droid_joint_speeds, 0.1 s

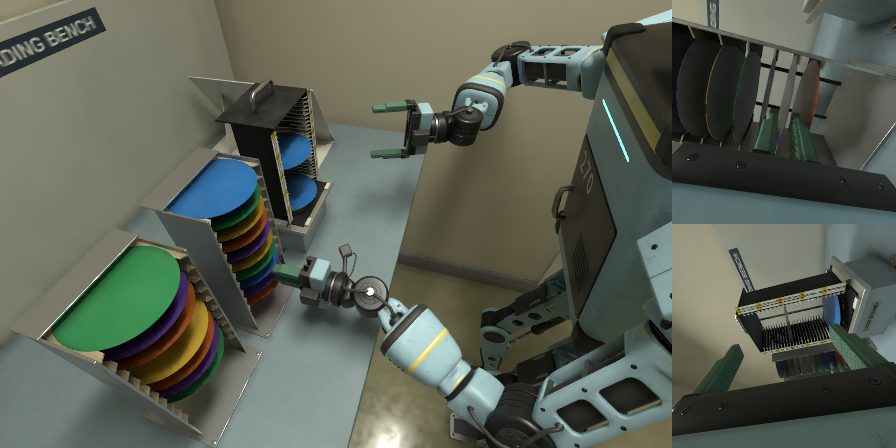R joints 75 55 -87 131 -27 -55 5, 505 -141 260, 93 37 0, 0 -1 -100, 110. L joints 32 19 -30 91 -49 -30 -18, 635 206 119, 100 0 0, 0 0 -100, 16. Torso joints 499. Base. Camera 361 543 694, 24 -64 -73, -95 -31 -4

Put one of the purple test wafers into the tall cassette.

[0.00, 0.00, 0.00, 0.00, 0.00, 0.00, 0.00, 0.00, 0.00, 0.00, 0.00, 0.00, 0.00, 0.00, 0.00, 1.00, 0.000, 0.000, 0.000, 0.00]
